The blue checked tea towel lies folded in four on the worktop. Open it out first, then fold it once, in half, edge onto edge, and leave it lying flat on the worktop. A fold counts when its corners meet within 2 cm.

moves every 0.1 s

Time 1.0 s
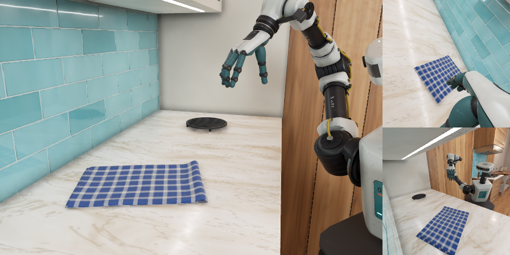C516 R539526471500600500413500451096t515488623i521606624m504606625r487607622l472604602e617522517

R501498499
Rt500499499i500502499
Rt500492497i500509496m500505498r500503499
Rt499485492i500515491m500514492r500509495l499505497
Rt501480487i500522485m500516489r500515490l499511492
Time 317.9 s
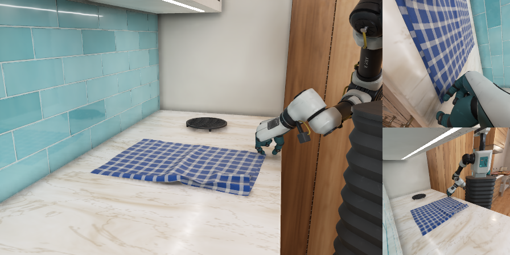C516 R563587497515585551402507518012t515528624i515565625m506543574r490540566l479539560e645540514

R497501496i500504501
hold
R498501497i500504501
R500501499
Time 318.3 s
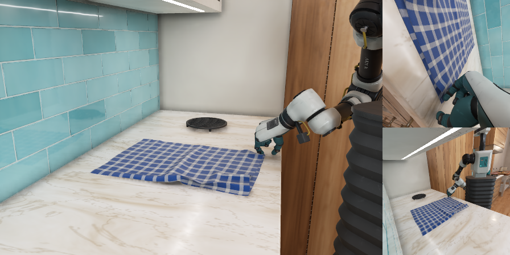C516 R562587497515585551402507518012t515528624i515566625m506543574r490540566l479539560e644541513

R502501500
R503501501
R504501502
R504500502
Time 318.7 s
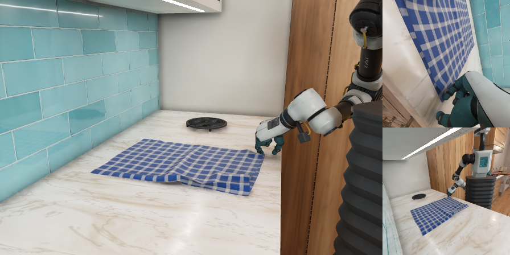C516 R563587497515585551402507518013t515528624i515568626m506543574r490540566l479539560e645540514

R503498501
R502494500
R501488499i500500499
R500483498i500498499
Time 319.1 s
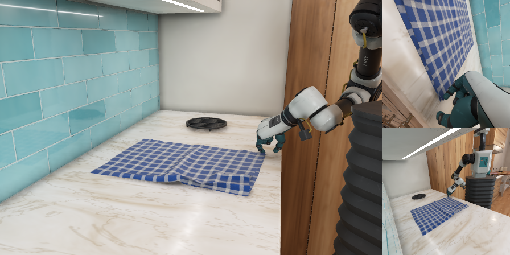C516 R564586498515585551402507518014t515528624i515569626m506543574r490540566l479539560e644538517

R500482498
R500483498i500498500
R500487498
R499492498
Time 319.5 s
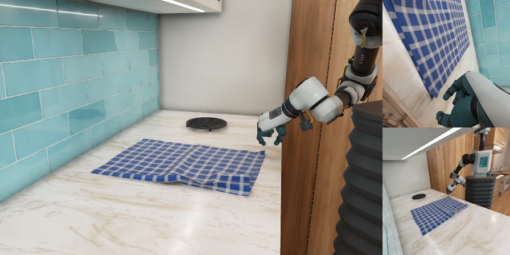C516 R564579498516585551402507518013t515528624i515567625m506543574r490540566l479539560e641534521

hold
hold
R500499497
hold
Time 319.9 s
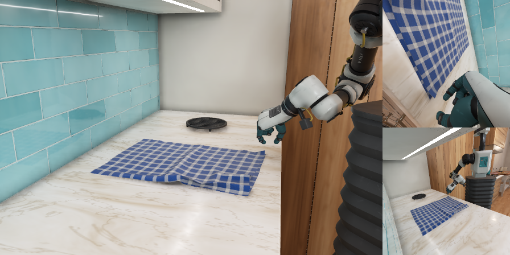C516 R564578498516585551402507518012t515528624i515566625m506543574r490540566l479539560e640534522

hold
R489496492498502503500t500493500i500506500
R477494485497503506500t500491500i500509500
R466492478495504507500
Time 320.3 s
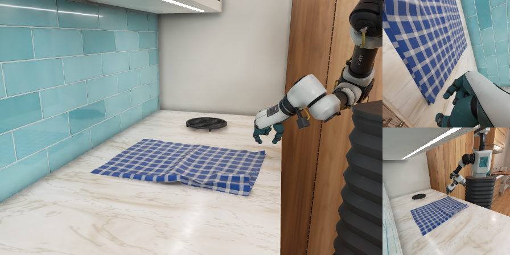C516 R560577496513586549402504520020t515522624i515571625m506543574r490540566l479539560e638538519

R462491473494504508500
R462491469491502508500
R464493467488501507500
R468495464486499505500
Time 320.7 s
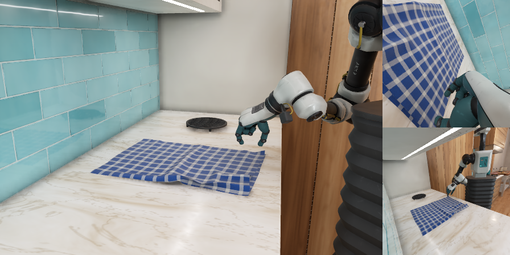C516 R545575484506593537403497524026t515519624i515575625m506543574r490540566l479539560e627552505

R471498461484498504500
R476500458483497503500
R478501457482497503500
R481502460483497502500
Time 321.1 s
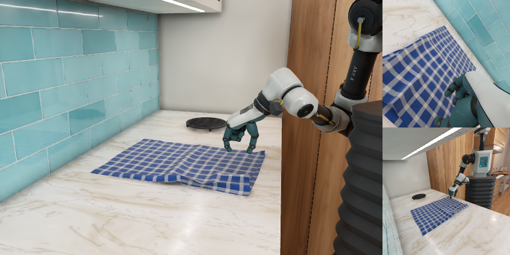C516 R534575468501599515402498521026t515519624i515575625m506543574r490540566l479539560e620559493

R484502464485498501500
R487502470487498501500
R490501476490498501500
R494500486494499501500
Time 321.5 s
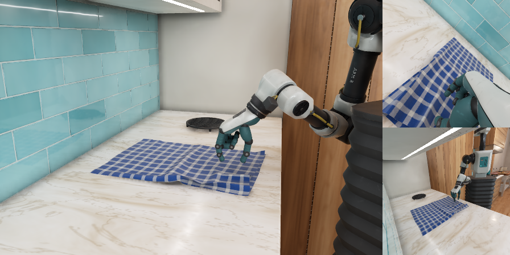C516 R528576455499600497402500518026t515519624i515575625m506543574r490540566l479539560e617561486

hold
hold
R501499499
hold
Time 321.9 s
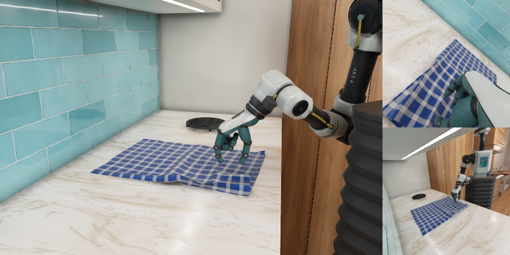C516 R527576454499600495402500518026t515519624i515575625m506543574r490540566l479539560e617561485

R502501499499496500500t501504500i500497500
R506504501497490500500t501511498i501490498m500500498r500500498l500500498
R508508503497489500500t500505500i500496500m500500499r499500500l501500500
R507511507499496499500t501511498i501490498m500500498r500500498l500500498
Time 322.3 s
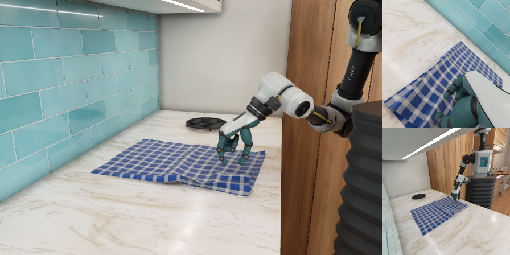C516 R529578454500600492400500508015t515526623i516569624m506543573r490540565l479539559e618557496

R504513506500502499500t499495501i499504501m500500501r500500501l500500501
R502513502i499504501
R500513496500499500500
R498511492499496501500
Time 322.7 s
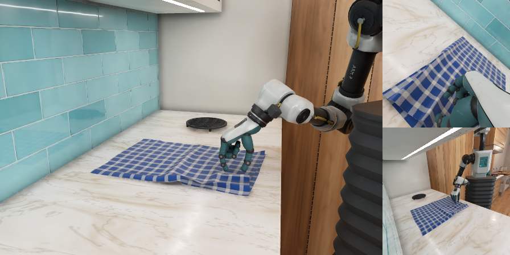C516 R530584456500600492400501509020t515522624i515572626m506543574r490540566l479539559e621557498

R496508487498494501500
R496505484497493500500
R495501481496491500500
R495500478495490500500
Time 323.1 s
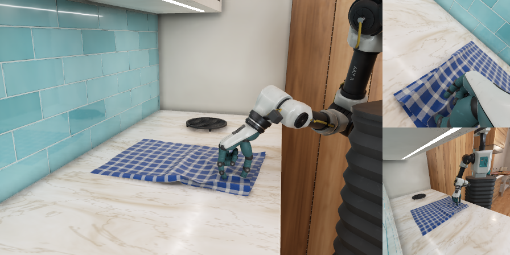C516 R529587450501599488400501499021t514521624i515572626m506543574r490540566l479539559e621558495

R494499476495489500500t501500500
R494499476495489499500
R493499476495488499500
R494499476495488499500
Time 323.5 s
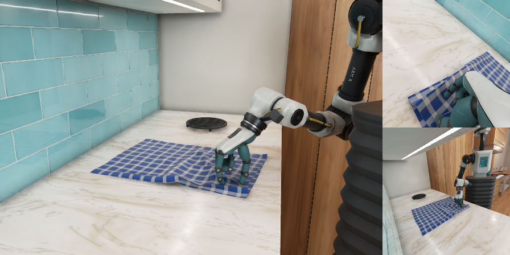C516 R526587441504598482401501484021t515521624i515572626m506543574r490540566l479539559e617560491

R494499476495489499500
R494499475495489499500
R494499476495489499500
R495499477495489499500
